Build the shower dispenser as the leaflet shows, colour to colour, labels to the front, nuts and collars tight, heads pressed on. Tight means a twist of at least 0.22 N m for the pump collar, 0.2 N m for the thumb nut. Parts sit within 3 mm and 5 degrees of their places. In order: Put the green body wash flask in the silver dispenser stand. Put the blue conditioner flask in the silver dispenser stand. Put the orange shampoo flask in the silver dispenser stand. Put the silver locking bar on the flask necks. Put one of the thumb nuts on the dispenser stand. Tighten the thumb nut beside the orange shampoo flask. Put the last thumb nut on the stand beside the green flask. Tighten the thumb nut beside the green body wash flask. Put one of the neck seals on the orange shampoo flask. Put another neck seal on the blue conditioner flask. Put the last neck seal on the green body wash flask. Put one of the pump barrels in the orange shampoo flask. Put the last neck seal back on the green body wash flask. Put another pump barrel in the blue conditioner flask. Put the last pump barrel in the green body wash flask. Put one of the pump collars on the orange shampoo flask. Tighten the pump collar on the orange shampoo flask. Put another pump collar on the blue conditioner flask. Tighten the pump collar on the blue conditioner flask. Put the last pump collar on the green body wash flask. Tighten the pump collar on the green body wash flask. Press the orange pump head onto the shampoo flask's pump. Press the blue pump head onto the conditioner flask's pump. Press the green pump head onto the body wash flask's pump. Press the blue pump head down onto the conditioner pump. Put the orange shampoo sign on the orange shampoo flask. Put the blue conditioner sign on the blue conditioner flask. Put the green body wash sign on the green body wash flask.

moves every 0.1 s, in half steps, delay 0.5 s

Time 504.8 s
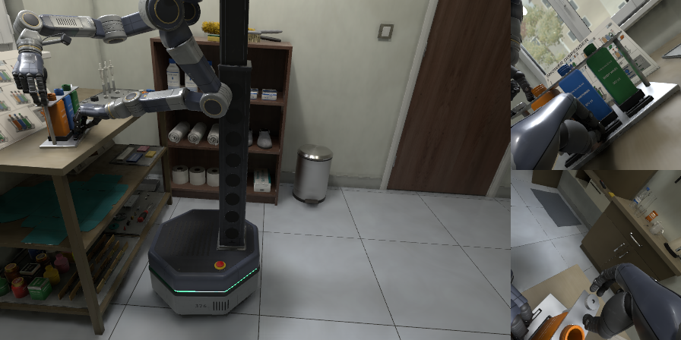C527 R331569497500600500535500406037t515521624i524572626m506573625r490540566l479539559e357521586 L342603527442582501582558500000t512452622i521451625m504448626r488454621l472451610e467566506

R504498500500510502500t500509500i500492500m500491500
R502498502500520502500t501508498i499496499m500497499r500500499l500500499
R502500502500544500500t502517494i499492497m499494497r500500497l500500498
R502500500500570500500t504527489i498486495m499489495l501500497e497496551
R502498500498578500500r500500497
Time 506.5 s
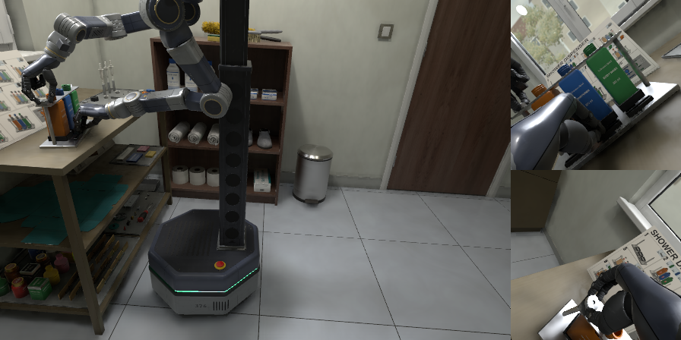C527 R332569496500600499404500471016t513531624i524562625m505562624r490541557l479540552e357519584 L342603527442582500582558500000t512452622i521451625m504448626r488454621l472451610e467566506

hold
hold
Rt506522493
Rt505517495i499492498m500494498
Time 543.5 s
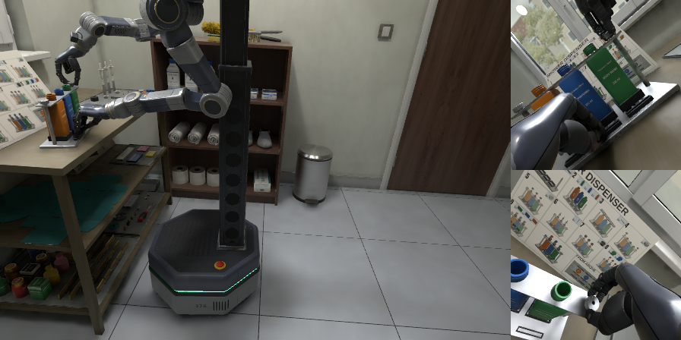C527 R320569560500600499401500516017t514529624i524561625m505561625r490542557l478542551e367524630 L341603527442582500582558500000t512452621i521451625m504448627r488453621l472451610e467566506

Rt506518495m500494498
R500500500502496498500t503509498i499496499m500497499
R500500500500492498500t499500500i501500500m500501500r500499500
R500500500500466500500t499499500i500501500m500502500
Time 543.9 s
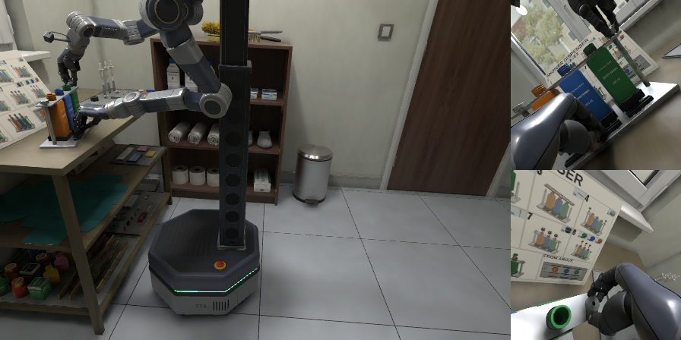C527 R320569560499600499417500556016t512529624i524560625m505561625r490542556l478542551e363526620 L341603527442582500582558500000t512452621i521451625m504448627r488453621l472451610e467566506

R500500500500428500500t499498500i500503500m500503500e527488568
R502500502502406498500t500497500i500504500m500504500
R502500502502398498500t500493499i500511500m500509500r500499502l500499501e549484587
R502500500500398500500t502493499r500499504l501497503
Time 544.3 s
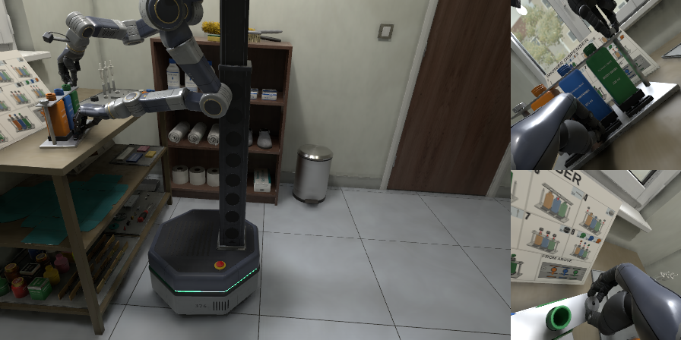C527 R320569560500600500417500555018t513528624i524561625m505561625r490543556l478542551e363525621 L341603527442582500582558500000t512452621i521451625m504448627r488453621l472451610e467566506

R504500500498404500500t502497500i499507500m501506500l500498505e541472560
R504500500498410498500r500499506l500499503e527462543
R500498500498418500500l500500502
R500496498498422500500t501501500r500500504l501500502
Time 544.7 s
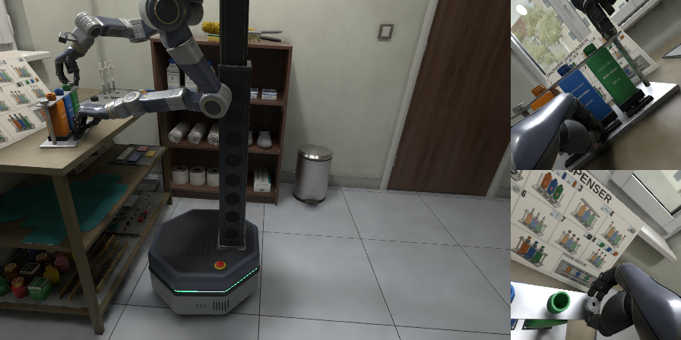C527 R320569560500600501400500504025t512524624i525564625m505565625r490542556l478542551e371523637 L341603527442582500582558500000t512452622i521451625m504448627r488453621l472451610e467566506

R500496498498422500500r500500502
R500498498498422500500r500500502l500500502
R502500498500420500500l500500502
R502498498500410500500e463510454
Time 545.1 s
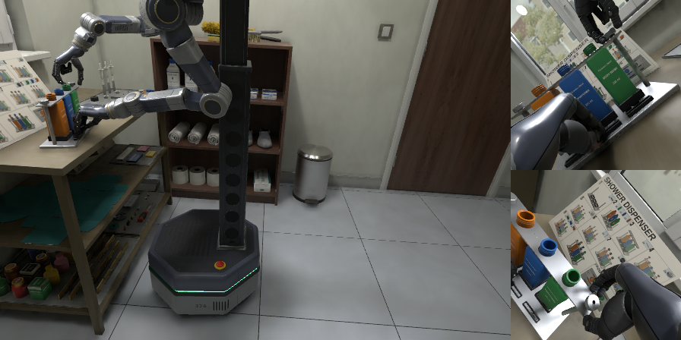C527 R320569561500600501421501438037t514520624i524572625m506572625r490540562l478539555e377517646 L341603527442582500582558500000t512452622i521451625m504448627r488453621l472451610e467566506

R502498498500402500500l500500502
R502498498500398500500
R502500498500396500500e440474410
R502500498502396500500e443462399
